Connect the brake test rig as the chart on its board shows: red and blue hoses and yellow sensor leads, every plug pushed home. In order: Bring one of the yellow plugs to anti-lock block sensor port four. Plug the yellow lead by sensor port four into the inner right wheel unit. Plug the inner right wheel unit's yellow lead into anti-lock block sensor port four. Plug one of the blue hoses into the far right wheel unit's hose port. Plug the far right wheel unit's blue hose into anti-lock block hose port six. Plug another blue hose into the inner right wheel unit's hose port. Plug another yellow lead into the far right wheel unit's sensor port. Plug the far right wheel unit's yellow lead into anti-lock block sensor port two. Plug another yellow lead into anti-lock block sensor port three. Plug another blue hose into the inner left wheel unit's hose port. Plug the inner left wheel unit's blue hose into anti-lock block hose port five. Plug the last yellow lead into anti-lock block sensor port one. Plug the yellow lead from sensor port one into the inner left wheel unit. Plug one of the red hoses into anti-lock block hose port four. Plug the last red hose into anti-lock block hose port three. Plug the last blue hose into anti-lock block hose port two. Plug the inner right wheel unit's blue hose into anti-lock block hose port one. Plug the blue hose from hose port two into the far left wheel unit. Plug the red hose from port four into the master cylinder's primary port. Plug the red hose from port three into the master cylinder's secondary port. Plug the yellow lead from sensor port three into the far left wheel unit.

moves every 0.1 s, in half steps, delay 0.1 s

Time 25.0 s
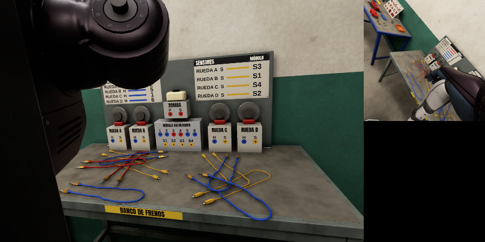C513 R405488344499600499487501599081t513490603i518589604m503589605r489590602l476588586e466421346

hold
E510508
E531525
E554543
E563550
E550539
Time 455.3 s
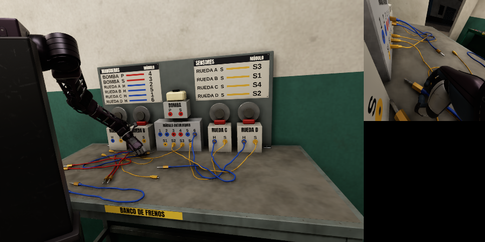C513 R442602514530589533558511419012t514522591i515556591m506537563r492534555l482533550e387518476

R499506498
R498504496
R498502496
hold
R499500498
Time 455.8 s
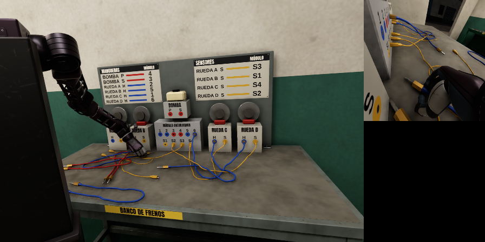C513 R441604514530589533558511419012t514522591i515556591m506537563r492534555l482533550e388519476

R499500498
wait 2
Rt500505500i500495501
hold
R499496498i500495500
Ri501494500
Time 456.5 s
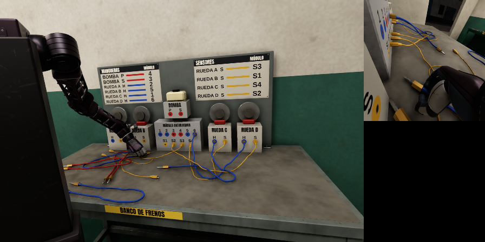C513 R442604514530589533558511419007t514525591i515553592m506537563r492534555l482533550e388520476

Rt500501500i501494500
Rt500501500i501494500
Ri500498499
Rt501503498i501496497m500500499r500500499
Rt501508495i502492494m500500497r500500497l500500498
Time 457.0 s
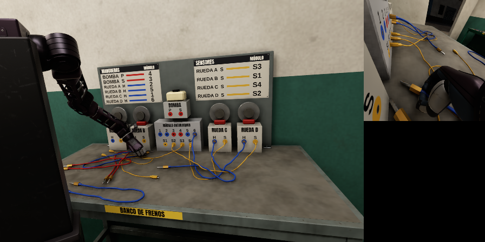C513 R442604514530589533558511419003t514527591i515547593m506537563r492534555l482533550e388519476

R498498496t502512493i503488492
Rt501510495m500500497
Rt502512494i502488493m500500497r500500498l501500498
Rt501512494r500500498
Rm500500497r500500498l501500498
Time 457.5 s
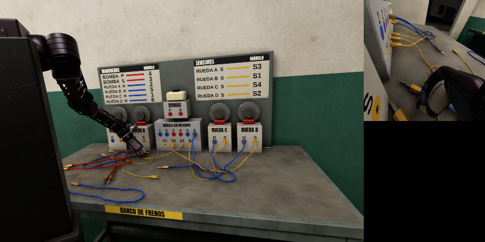C513 R441604514530589533558511419001t515528590i516546591m506537559r492534552l482533548e388519476

Rr500500498l500500498
hold
Rm500500498r500500498l500500498
hold
hold
Rm500501498r500501499l500501499
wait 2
Rt500507497i501494497
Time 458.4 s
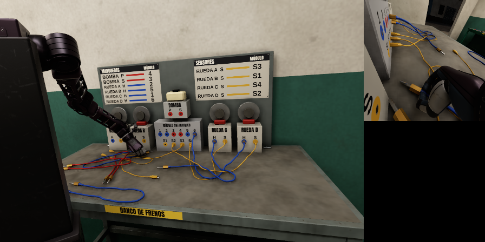C513 R441604514530589534558511419001t515528591i516546592m506538553r492534548l482534544e388519476

Rt501500500i500499500m500499501r500499500l500499500
Rt500498500i500502500
Rt500495500i500504500
Rt499494500i499509499m500500502r500500502l500500501
Rt500497500i499507500m500500505r500500503l500500503
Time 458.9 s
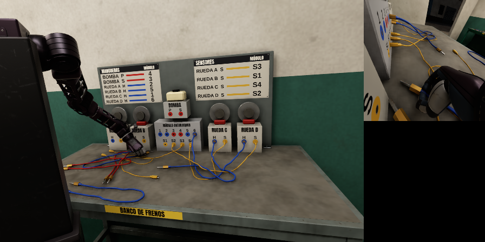C513 R441604514530589533558511419002t515527591i516546592m506537554r492534548l482533543e388519476

Rt500501500r500499503l500501504
Rm500500505r500501504l500500504
Rm499500504r500500504
R499500498497496499500l501499502
R499502498497494497500r500500502l500500502
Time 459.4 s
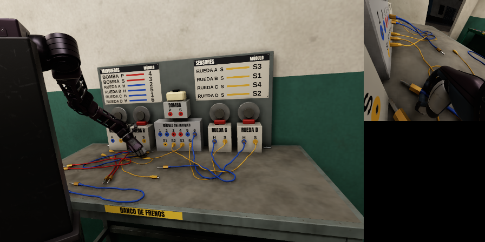C513 R441604514530589533558511419008t515524591i515554592m506537560r492534553l482533548e388519476

R499502498496494495500m500500501
R499500498496494495500l500500501
R499500498497494497500
hold
R499500498499498498500
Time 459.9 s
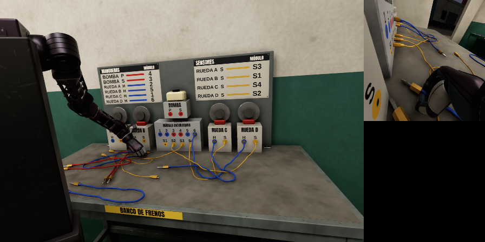C513 R442604514531590532563506422008t515525591i515554592m505537562r492534555l482533550e388521475

hold
hold
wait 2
Rt500504500i501495500
hold
Rt500504500i501495500
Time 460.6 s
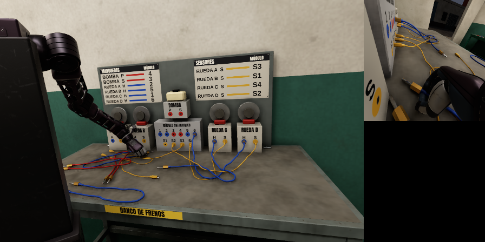C513 R442605514531589532563505423007t515525591i515554592m505537562r492534555l482533550e388521474

Ri500495500
Rt500500499i500498499
Rt500503498i500495497m500500498r500500498l500500498
Rm500500497l501500498
Rt500506497i501494497r500500497
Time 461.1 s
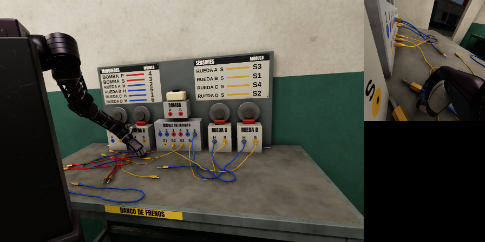C513 R442605514531589532563505423002t515528590i515548592m505537562r492534555l482533550e388521474

Rt501505498m500500497l501500498
Rr500500498
Ri501495498m500500497r500500498l500500498
Rr500500498l500500498
Rt500505498m500500497r500500498
